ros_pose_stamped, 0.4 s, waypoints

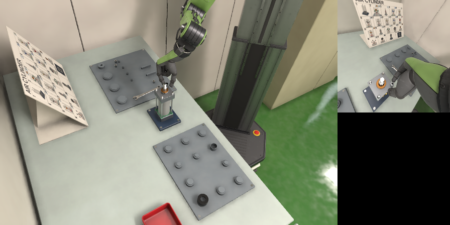R 397 -344 161, 30 15 -94, -30 -92 -24, 9, tips 15 29 125, 15 64 126, 6 42 72, -10 40 65. Base. Camera 1123 -170 881, -62 -14 -77, -26 97 3
pose: {position: {x: 0.3974, y: -0.3443, z: 0.1607}, orientation: {x: -0.971, y: 0.168, z: -0.138, w: 0.101}}
gripper: {position: 0.0094}
thumb: {thumb_x: 0.0149, thumb_y: 0.0289, thumb_z: 0.1247}
index: {index_x: 0.0153, index_y: 0.0644, index_z: 0.1258}
middle: {middle_x: 0.0063, middle_y: 0.0421, middle_z: 0.0720}
ring: {ring_x: -0.0099, ring_y: 0.0402, ring_z: 0.0655}
base: {forward: 0.0000, left: 0.0000, turn_left: 0.000}

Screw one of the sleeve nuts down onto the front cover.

pose: {position: {x: 0.3980, y: -0.3448, z: 0.1614}, orientation: {x: -0.978, y: 0.127, z: -0.131, w: 0.099}}
gripper: {position: 0.0095}
thumb: {thumb_x: 0.0150, thumb_y: 0.0284, thumb_z: 0.1247}
index: {index_x: 0.0151, index_y: 0.0643, index_z: 0.1256}
middle: {middle_x: 0.0066, middle_y: 0.0432, middle_z: 0.0736}
ring: {ring_x: -0.0099, ring_y: 0.0402, ring_z: 0.0652}
base: {forward: 0.0000, left: 0.0000, turn_left: -0.001}
